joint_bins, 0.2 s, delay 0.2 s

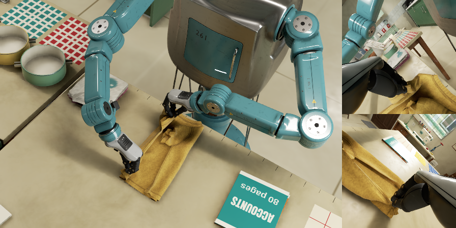R joints 78 10 -73 49 99 -64 -62, 580 -7 831, 0 2 -100, -1 100 2, 0, tips 13 42 124, 22 47 124, 2 48 126. L joints 73 40 -86 124 71 -43 -7, 353 0 872, 1 -19 -98, -4 98 -19, 0, tips 16 -40 125, 22 -51 126, 6 -49 125. Torso joints 264. Base. Camera 1328 477 2166, -57 -29 -77, -54 84 9

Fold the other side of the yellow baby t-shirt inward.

128 121 127 121 126 129 127 0 128 128 128 128 128 128 128 128 128 121 135 131 118 164 125 74 0 128 128 128 128 128 128 128 128 128 128 128 128 128
